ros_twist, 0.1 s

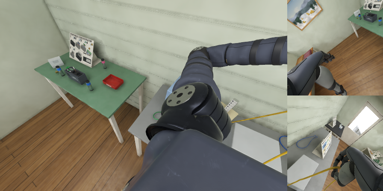R -265 -497 555, -12 -5 -99, -99 -1 12, 0, tips 17 41 107, 19 50 108, 7 45 63, -11 43 56, -22 42 51. L 430 218 576, 0 0 -100, -100 0 0, 96, tips 15 12 123, 21 -106 124, 4 -106 125, -13 -107 122, -28 -104 102. Base. Head -58 50. Camera 91 -66 844, 34 -54 -77, -85 -53 0

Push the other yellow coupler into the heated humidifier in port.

right_twist: {linear: {x: 0.005, y: -0.013, z: 0.012}, angular: {x: 0.00, y: 0.00, z: 0.00}}
right_gripper: {position: 0.000}
right_thumb: {thumb_x: 0.000, thumb_y: 0.000, thumb_z: 0.000}
right_index: {index_x: 0.000, index_y: 0.000, index_z: 0.000}
right_middle: {middle_x: 0.000, middle_y: 0.000, middle_z: 0.000}
right_ring: {ring_x: 0.000, ring_y: 0.000, ring_z: 0.000}
right_little: {little_x: 0.000, little_y: 0.000, little_z: 0.000}
left_twist: {linear: {x: 0.000, y: 0.000, z: 0.000}, angular: {x: 0.00, y: 0.00, z: 0.00}}
left_gripper: {position: 0.096}
left_thumb: {thumb_x: 0.000, thumb_y: 0.000, thumb_z: 0.000}
left_index: {index_x: 0.000, index_y: 0.000, index_z: 0.000}
left_middle: {middle_x: 0.000, middle_y: 0.000, middle_z: 0.000}
left_ring: {ring_x: 0.000, ring_y: 0.000, ring_z: 0.000}
left_little: {little_x: 0.000, little_y: 0.000, little_z: 0.000}
cmd_vel: {linear: {x: 0.000, y: 0.000}, angular: {z: 0.00}}
head: {pan: 0.00, tilt: 0.00}
